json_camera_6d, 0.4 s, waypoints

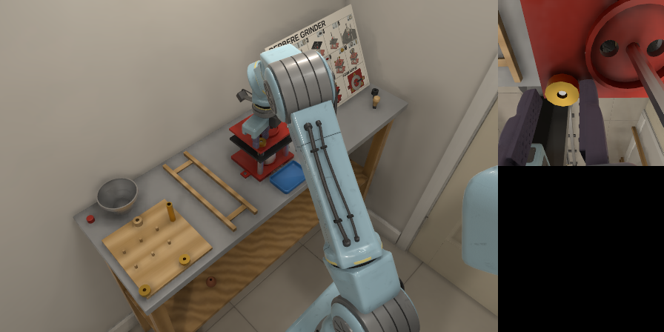R 42 -84 1088, 0 67 74, 58 -61 55, 35. Base. Camera 1705, 0 -67 -74
{"arm": {"position": [0.042, -0.084, 1.088], "rotation": [-0.817, -0.429, 0.386, 0.577, -0.606, 0.548], "gripper": 0.035}, "base": [0.000, 0.000, 0.000]}

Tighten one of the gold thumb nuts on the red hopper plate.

{"arm": {"position": [0.029, -0.086, 1.090], "rotation": [-0.953, 0.225, -0.204, -0.304, -0.708, 0.638], "gripper": 0.035}, "base": [0.000, 0.000, 0.000]}
